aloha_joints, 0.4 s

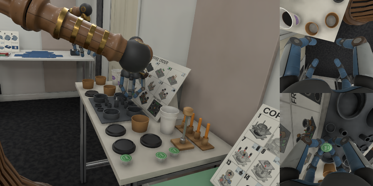R joints 21 70 -89 93 70 -92 -78, 654 28 60, -1 0 -100, -86 50 1, 23, tips 0 -22 177, 22 0 177, 0 21 178, -21 0 177. L joints 89 74 -80 126 82 -107 95, 483 481 216, 0 0 -100, -51 -86 0, 96, tips 0 58 179, 58 0 179, 0 -57 179, -57 0 179. Torso joints 405. Base. Camera 222 -972 453, 41 85 -33, 91 -41 9
[1.552, 1.295, -1.403, 2.207, 1.440, -1.861, 1.649, 0.49, 0.000, 0.058, 0.179, 0.058, 0.000, 0.179, 0.000, -0.057, 0.179, -0.057, 0.000, 0.179, 0.371, 1.214, -1.558, 1.631, 1.221, -1.607, -1.360, 0.12, 0.000, -0.022, 0.177, 0.022, 0.000, 0.177, 0.000, 0.021, 0.178, -0.021, 0.000, 0.177, 0.405, 0.000, 0.000, 0.000]

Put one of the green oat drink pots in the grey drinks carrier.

[1.552, 1.294, -1.404, 2.205, 1.440, -1.860, 1.647, 0.49, 0.000, 0.058, 0.178, 0.058, 0.000, 0.179, 0.000, -0.057, 0.179, -0.057, 0.000, 0.179, 0.377, 1.209, -1.562, 1.638, 1.209, -1.594, -1.361, 0.04, 0.000, -0.014, 0.174, 0.009, 0.000, 0.171, 0.000, 0.008, 0.171, -0.009, 0.000, 0.171, 0.405, 0.000, 0.000, 0.000]
